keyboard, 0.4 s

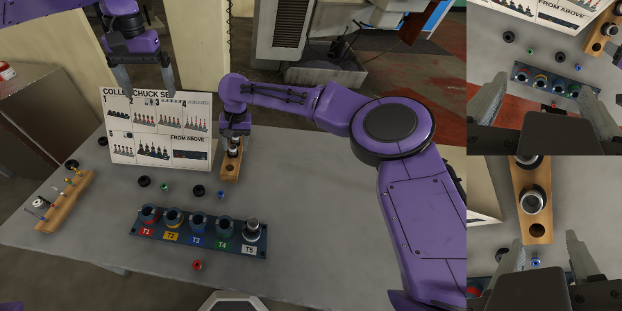R 6 461 450, 0 100 -1, 100 0 -5, 55. L -203 236 419, 0 100 0, 100 0 0, 94. Base. Head 0 49. Camera 1469, 0 75 66, 100 0 0

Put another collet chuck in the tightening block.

R> a5 w28 e2
